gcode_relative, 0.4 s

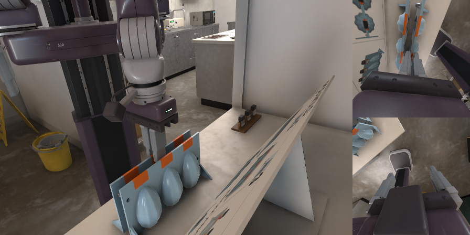R 331 -249 285, 0 0 -100, 0 -100 0, 94. L 439 16 126, 0 0 -100, -93 -38 0, 9. Base. Camera 801 -109 388, -81 40 -44, 47 88 -7

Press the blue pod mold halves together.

T2 G91 G1 X2.7 Y1.6 Z21.2 A0.0 B0.0 C0.0 S45.7
